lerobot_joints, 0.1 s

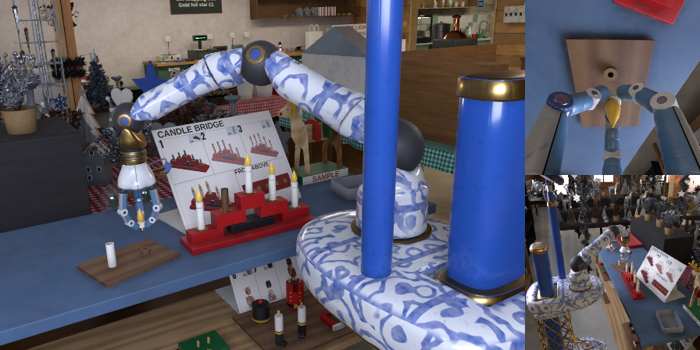R joints -22 58 36 68 -32 65 -107, 495 384 92, -3 -1 -100, -97 25 2, 13, tips 0 -13 146, 12 7 146, -14 8 147. Torso joints 593. Base. Camera -634 700 547, 83 -48 -29, -51 -86 -3
{"j1.pos": -22.5, "j2.pos": 57.7, "j3.pos": 35.5, "j4.pos": 67.9, "j5.pos": -31.9, "j6.pos": 65.3, "j7.pos": -106.9, "grip.pos": 9, "thumb_x.pos": 0.0, "thumb_y.pos": -13.2, "thumb_z.pos": 146.0, "index_x.pos": 12.3, "index_y.pos": 7.1, "index_z.pos": 145.9, "middle_x.pos": -14.4, "middle_y.pos": 7.9, "middle_z.pos": 146.8, "t1.pos": 592.5, "forward.pos": 0.0, "left.pos": 0.0, "turn_left.pos": 0.0}

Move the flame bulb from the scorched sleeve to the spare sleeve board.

{"j1.pos": -22.6, "j2.pos": 58.3, "j3.pos": 35.2, "j4.pos": 68.5, "j5.pos": -32.3, "j6.pos": 63.8, "j7.pos": -106.5, "grip.pos": 0, "thumb_x.pos": 0.0, "thumb_y.pos": -5.2, "thumb_z.pos": 142.0, "index_x.pos": 0.3, "index_y.pos": 1.1, "index_z.pos": 140.0, "middle_x.pos": -0.4, "middle_y.pos": 0.9, "middle_z.pos": 139.8, "t1.pos": 592.5, "forward.pos": 0.1, "left.pos": 0.1, "turn_left.pos": 0.0}
